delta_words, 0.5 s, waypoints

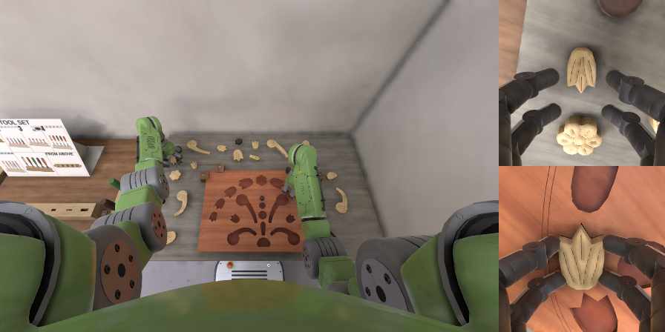R 199 785 321, 8 99 -8, -68 0 -73, 35, tips 19 -25 146, 18 25 146, -18 23 146, -18 -23 146. L -382 805 484, 0 100 0, 96 0 30, 39, tips 18 28 146, 18 -28 146, -18 -27 146, -18 27 146. Base. Head 0 60. Camera 838, 0 87 49, 100 0 0

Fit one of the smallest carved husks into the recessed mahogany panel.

R left 1 down 4 tipaway 4 tipleft 3 close 15t499515495i501480493m501484494r501516495 L down 13 away 1 tipaway 0 open 1t500501500i500500500m500500500r500499500 B500500500 E497498
